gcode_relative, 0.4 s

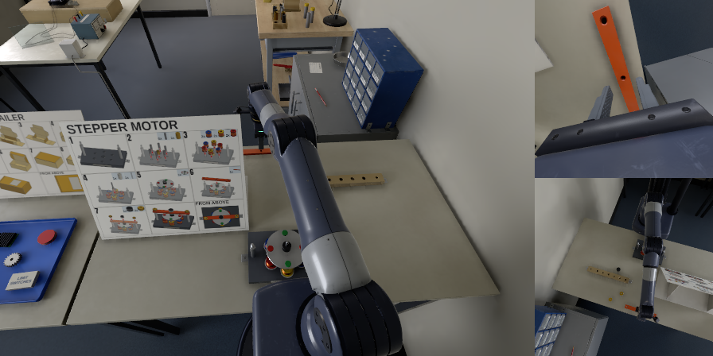R 727 132 59, -1 -1 -100, 100 1 -1, 42. Base. Head -3 53. Camera 16 150 758, 60 -4 -80, -6 -100 0

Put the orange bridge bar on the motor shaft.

G91 G1 X-0.6 Y-0.2 Z-4.1
